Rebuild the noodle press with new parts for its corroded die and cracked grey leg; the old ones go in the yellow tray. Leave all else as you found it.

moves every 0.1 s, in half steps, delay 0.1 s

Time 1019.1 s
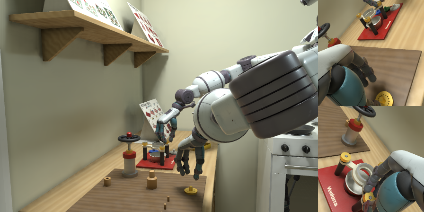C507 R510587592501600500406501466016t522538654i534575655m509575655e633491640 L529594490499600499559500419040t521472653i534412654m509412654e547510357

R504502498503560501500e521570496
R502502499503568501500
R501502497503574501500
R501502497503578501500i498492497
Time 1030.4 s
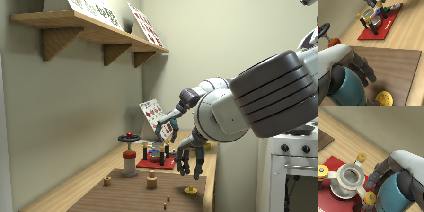C507 R510587591500600499403500524035t521531653i534585655m509586654e637510638 L529594490499600499559500419040t521472653i534412654m509412654e547510357

R500480500t500499500i500501500m500501500
R501460502t500498500i500503500m500502500
R507446510503498501500t500497500m500503500
R517452520502496499500m500502500
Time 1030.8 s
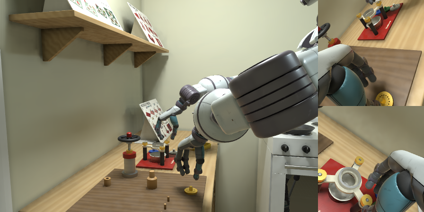C507 R511580592500600500403500524038t521529653i534587655m509588654e638507639 L529594490499600499559500419040t521472653i534412654m509412654e547510357

R531466538500494500500t500497500i500503500m500503500e541470519
R541484553500494500500i500502500m500502500e556474521
R549496565500492500500t500497500i500503500m500503500e567480522
R550498567499492498500e570482518
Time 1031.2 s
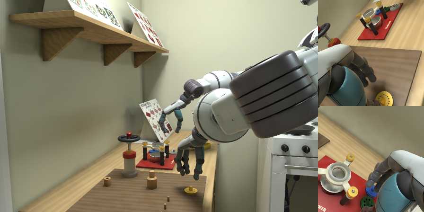C507 R519576602500600501402499519044t521526653i534590655m509591654e649502644 L529594490499600499559500419040t521472653i534412654m509412654e547510357

R552500568499492498500t500497500i500503500m500503500e569482516
R551498568500492500500i500501500m500501500e570480514
R552504568500492500500t500497501i500503500m500503500e567484513
R551498568498492501500i500502500m500501500e565482509
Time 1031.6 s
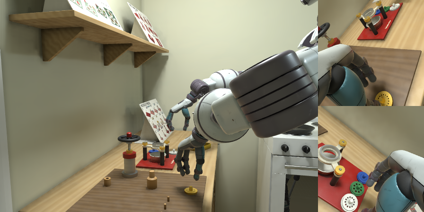C507 R528576615500600501401500514049t521523653i534592655m509593654e660499646 L529594490499600499559500419040t521472653i534412654m509412654e547510357

R551502568499492498500t500497500i500503500m500503500e562484507
R547500570500492500500t500499500i500501500m500501500e556484505
R547504566500492500500t500497500i500503500m500503500e553486502
R549504565499492498500t500499500i500501500m500501500
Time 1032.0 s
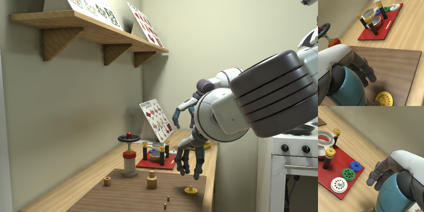C507 R539576630500600501400500508054t521521653i534595655m509595654e673495648 L529594490499600499559500419040t521472653i534412654m509412654e547510357

R550504562500492500500t501496500i500504500m500504500
R552518559499492498500t501499500i500501500m500501500
R555526555500492500500t500496500i500504500m500504500
R556530552500492500500t500499500i500501500m500501500
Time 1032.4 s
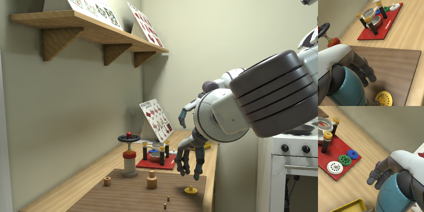C507 R549578642500600500400500501060t522518653i534598655m509598655e684493648 L529594490499600499559500419040t521472653i534412654m509412654e547510357

R548538541500492500500t500496500i500504500m500504500
R532536527t500496500i500504500
R516534514499498498500i500503500m500503500
R504526503
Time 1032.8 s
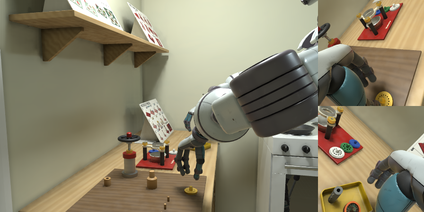C507 R559586650500600500400500497069t521513653i534603655m509602654e691494647 L529594490499600499559500419040t521472653i534412654m509412654e547510357

R499516498
hold
hold
hold
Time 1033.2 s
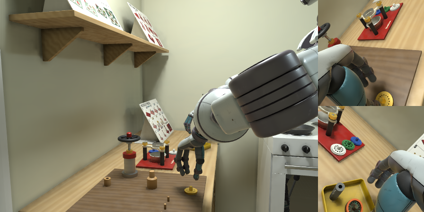C507 R559588650500600500400500497070t521513653i534603655m509603654e691494647 L529594490499600499559500419040t521472653i534412654m509412654e547510357

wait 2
Rt500497501i498504501m499494498
Rt500489501i495513501m498478487
Rt500481500i493521500m498461467
Rt500479498i490520497m500461453
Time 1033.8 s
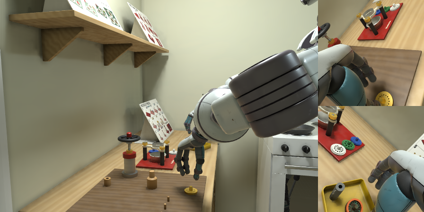C507 R558588650500600500400500497074t521505654i530613656m507586645e691494647 L529594490499600499559500419040t521472653i534412654m509412654e547510357

Rt501485497m503477456
Ri496504498m502492474
Rt500497499m500498490
Rm500499496
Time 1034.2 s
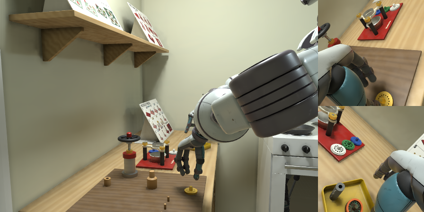C507 R559588650500600500400500497083t522487652i522626654m508555597e691494647 L529594490499600499559500419040t521472653i534412654m509412654e547510357

Rm500500498
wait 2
Li500499500
Lt500506501i499491502m499507496
Lt500520502i495477503m498525479
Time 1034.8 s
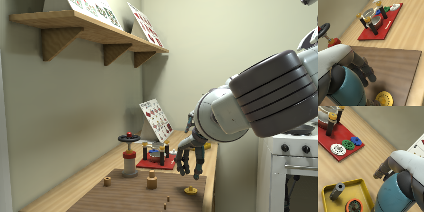C507 R559588650500600500400500497084t521486652i522626654m509554593e691494647 L529594490499600499559500419040t521472653i534411654m509412654e547510357

Lt500532501i493470501m498530460
Lt501532498i490470496m500522452
Lt500522496m501510467
Lm501501483
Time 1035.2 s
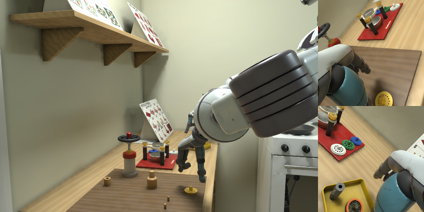C507 R559588650500600500400500497084t521486652i522626654m509554593e691494647 L529594490499600499559500419076t522507654i524375655m507445606e547510357

Lm501500491
hold
hold
hold
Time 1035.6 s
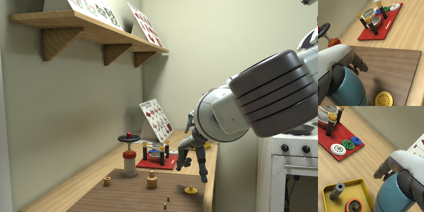C507 R559588650500600500400500497084t521486652i522626654m509554593e691494647 L529594490499600499559500419085t521514652i522371653m509445593e547510357

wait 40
R500504500t500505502i499498501 L500504500t500494502i499500500
R500510500t500508502i499496501 L499508498t500492502i499503501
R501518502t500512503i500492502m500500497 L499512498t500489501i499507502
R501522502t500504500i500499500m499500500 L498514496t500489500i500510501
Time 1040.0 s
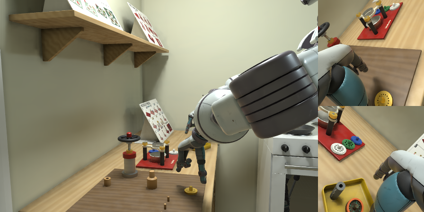C507 R559590650500600500400500497077t521491653i521624655m509554593e690494647 L529595490499600499559500419078t521507654i521373654m509445593e547510357

R501524502t500504500i500498500m500500501 L498514496t500490500i500511501
R500522500t500505499i500496499 L498514496t500491500i500510500
R500522500t500506499i500492500 L498514496t500490500i500509500
R498522501t500505499i500490500e492500502 L498516496t500491497i500510499
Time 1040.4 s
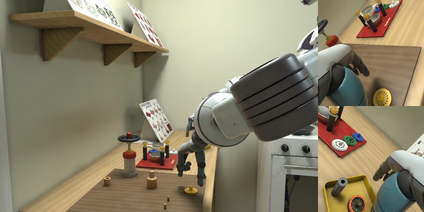C507 R559595650500600500400500497064t521501654i521616655m509555593e689496647 L529599489499600499559500419055t521493654i521389655m509445593e548512357

R498524501t500507500i500490500 L499516498t501490491i500510495
R500522500t500509500i500490497 L500516500t502490485i501510489
R500520500t501509498i501490491 L498512501t502491483i502509485
R500522500t500509493i500495494 L500516500t502493489i503509486
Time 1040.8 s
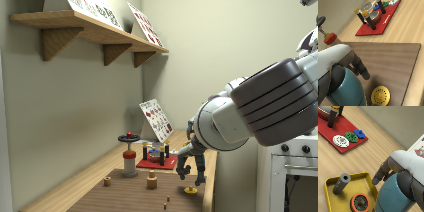C507 R559600651500600500400500497047t521511653i522601651m509555593e687497647 L528602489499600499559500419034t523478639i523404643m509445593e548514357

R500522500t501509487i501496492 L500514500t501493495i502509492
R500518500t500503494i501497494 L500512500t500492499i501509497
R498512501t500500496 L500508500t500491499i501506499
R500508500t501501497i500499500 Lt500494499i501506499
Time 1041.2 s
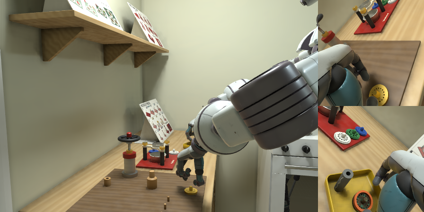C507 R558604650500600500400500497037t522518644i523596642m509555593e686499647 L529605489499600499559500419019t524469634i525415635m509445593e548515357

Rt500502497i500501500 L500502500t500498500i500505500
Rt501501498 Li500503500
Rt500500499i500500499 Lt500499500
Lt500501500
Lt500499499i500503499m500500499
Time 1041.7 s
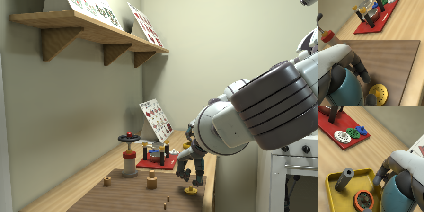C507 R559604650500600500400500497036t523520640i523597642m509555593e686499647 L528605489499600499559500419014t524466634i526419635m509445593e548515358

Li500501500m500501500
Li500501500
Lt500499500i500499500m500500501
Li500499500
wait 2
L500504500
L499508498
L497510499
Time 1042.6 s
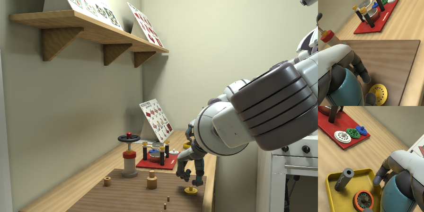C507 R559604650500600500400500497036t523520640i523597642m509555593e686499647 L528605489499600499559500419012t524465633i526419635m509446593e548515358

L498512501
L498512501502500499500
L500512500
L500510500
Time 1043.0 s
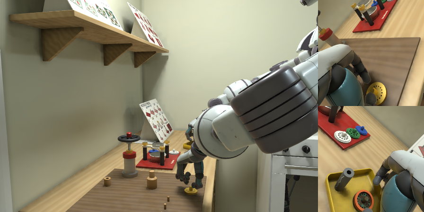C507 R559604650500600500400500497036t523520640i523597642m509555593e686499647 L528608489500600500559500419012t524465633i526419635m509446593e548516358

L503512501t500499500
L502512499e496500506
L500512500
L498508501
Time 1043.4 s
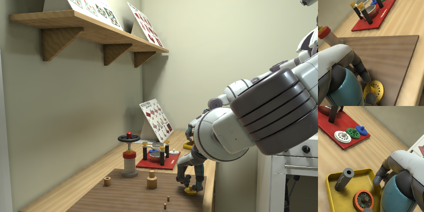C507 R559604650500600500400500497036t523520640i523597642m509555593e686499647 L528611489500600500559500419011t524464633i526419635m509446593e548517359

L500508500
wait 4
Li500501500
Lt500496500i500505500
hold
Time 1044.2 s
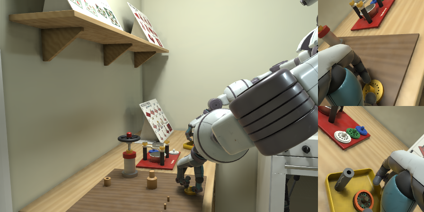C507 R559604650500600500400500497036t523520640i523597642m509555593e686499647 L528612489500600500559500419010t524464633i526420635m509446593e548518359

Li501505500
Lt500498500i501505500
Lt500498500i501505500
Lt500503500i500505500
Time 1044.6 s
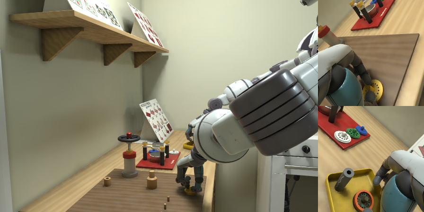C507 R559604650500600500400500497036t523520640i523597642m509555593e686499647 L528612489500600500559500419003t524460633i527427635m509446593e548518359

Li500505500
Lt500498499i500501499m500500499
Lt500494498i500502498m500500496
Lt501492497i501503497
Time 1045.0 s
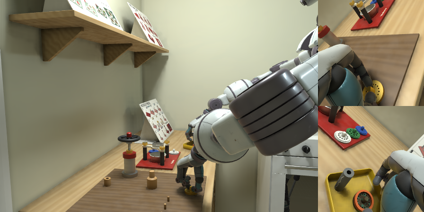C507 R559604650500600500400500497036t523520640i523597642m509555593e686499647 L528612489500600500559500419003t524461633i527430635m509446592e548518359

Lt501494498m500500496
Lt501494499i501505498m500500496
Lm500500496
Li501506498m500500496
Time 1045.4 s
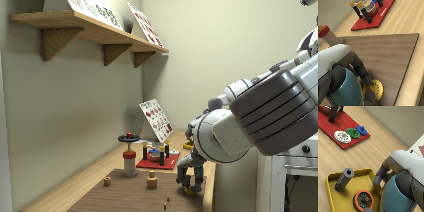C507 R559604650500600500400500497036t523520640i523597642m509555593e686499647 L528612489500600500559500419000t524458633i528430635m509445587e548518359

Lm500500496
hold
Lm500500496
hold
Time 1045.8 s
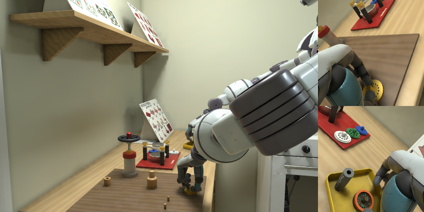C507 R559604650500600500400500497036t523520640i523597642m509555593e686499647 L528611489500600500559500419000t524458633i528430635m509445583e548518359

Rt500499501i500501501
R499496498 L502496499m500499498
R499492498t499498503i499501503 L502492499
R498486501t499499503i499502504 L500488500
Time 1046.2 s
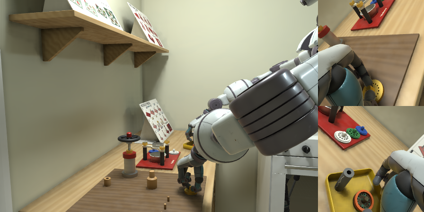C507 R558604650500600500400500497037t523519641i523598643m509555593e686499647 L528611489500600500559500419001t524459633i528430635m509445579e548517358

R501484502i500501502 L498486501
R500484500t499498505i499503505 L498484501
R500486500t500498503i500501502 L500482500
R500486500t500498505i499502505 L500484500
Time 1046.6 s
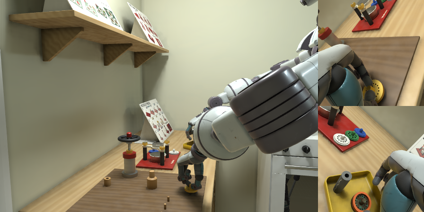C507 R558600650500600500400500497041t521516646i522601648m509555593e687498647 L528608489500600500559500419001t524459633i528430635m509444578e548516358

R500488500t500499502i500500501 L501486502
R502492499t501499504i500502504 L501490502
R502496499t500499502 L500492500
Rt500498502i500501502
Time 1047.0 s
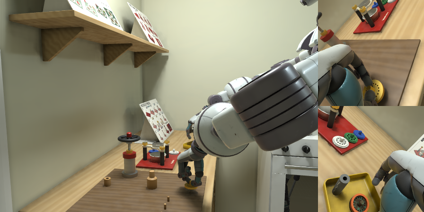C507 R558598650500600500400500497044t522514651i521603652m509555593e688497647 L528606489500600500559500419001t524459633i528430635m509444578e548515358

hold
hold
L500486509
L498468519
